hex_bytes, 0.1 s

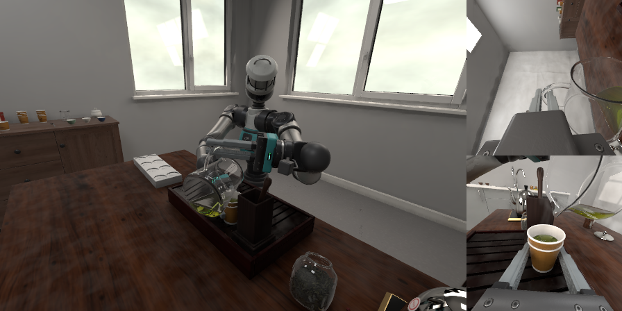R 4 351 523, 43 24 -87, -90 0 -44, 54. L -46 146 463, -100 -8 5, -8 99 8, 10. Camera 438, 1 34 94, 100 -2 0

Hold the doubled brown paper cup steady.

8008008008008008005B47B77E88237A67F374CFFF
